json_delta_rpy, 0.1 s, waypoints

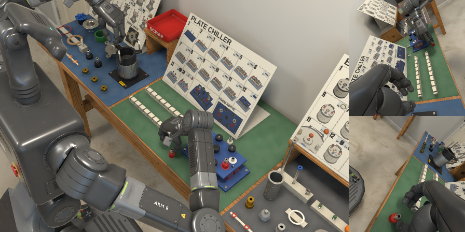R 375 -109 66, 0 0 -100, -5 100 0, 34, tips 15 23 124, 23 71 125, 6 71 125, -10 40 66, -21 39 60. L 402 265 264, 0 0 -100, -39 92 0, 14, tips 15 -32 124, 24 -61 126, 6 -61 125, -10 -40 66, -21 -39 59. Base. Camera -105 -747 1103, 41 53 -75, 79 -61 0

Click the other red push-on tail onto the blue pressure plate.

{"right": {"position": {"x": 0.1, "y": -0.8, "z": -4.3}, "rotation": {"roll": 0.0, "pitch": -0.4, "yaw": -0.6}, "grip": 0.36, "thumb": {"thumb_x": -0.3, "thumb_y": -0.7, "thumb_z": 0.6}, "index": {"index_x": 0.3, "index_y": 0.5, "index_z": -0.2}, "middle": {"middle_x": -0.2, "middle_y": 0.6, "middle_z": 0.1}, "ring": {"ring_x": 0.0, "ring_y": 0.4, "ring_z": -0.3}, "little": {"little_x": 0.4, "little_y": 0.3, "little_z": -0.9}}, "left": {"position": {"x": -0.4, "y": -0.7, "z": 0.2}, "thumb": {"thumb_x": 0.0, "thumb_y": -0.1, "thumb_z": 0.0}, "index": {"index_x": -0.1, "index_y": 0.2, "index_z": -0.1}, "middle": {"middle_x": -0.1, "middle_y": 0.6, "middle_z": 0.0}, "ring": {"ring_x": -0.1, "ring_y": -0.1, "ring_z": 0.0}, "little": {"little_x": -0.7, "little_y": -1.0, "little_z": 0.0}}, "base": {"forward": -0.3, "left": 0.1, "turn_left": 0.0}}
